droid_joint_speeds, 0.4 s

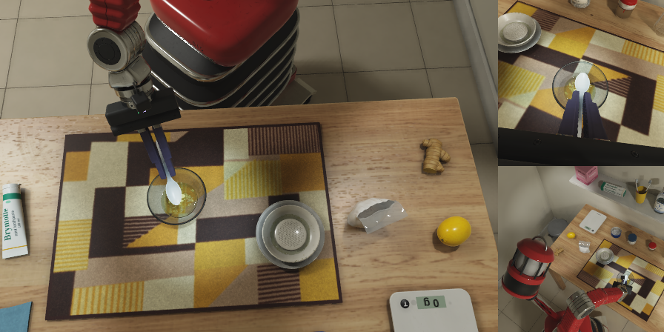R joints -24 18 130 -95 -20 -114, 472 310 98, 29 51 -81, 86 -51 -1, 8. Camera 555 612 873, -25 -22 -94, -67 75 0

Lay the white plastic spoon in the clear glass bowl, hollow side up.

[-0.08, 0.16, -0.14, -0.40, 0.09, 0.41, 1.00]
